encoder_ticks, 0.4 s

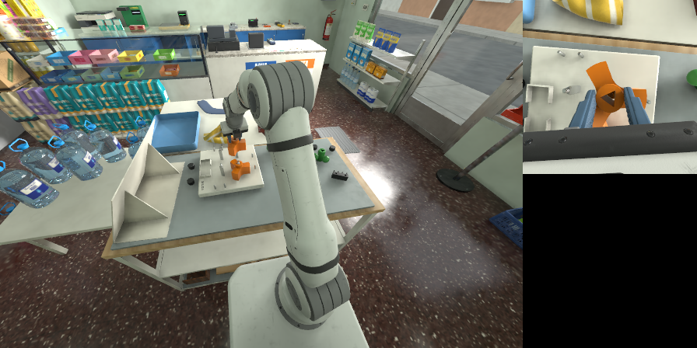R joints -13 31 93 -2 34 3, 700 138 166, 39 7 -92, 18 -98 0, 37. Torso joints 509. Base. Camera 1 136 678, 66 -12 -74, -18 -98 0
1906,2398,3101,2030,2431,2083,37,509,0,0,2048

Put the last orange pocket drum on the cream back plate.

1906,2422,3119,2030,2388,2084,23,509,0,0,2048
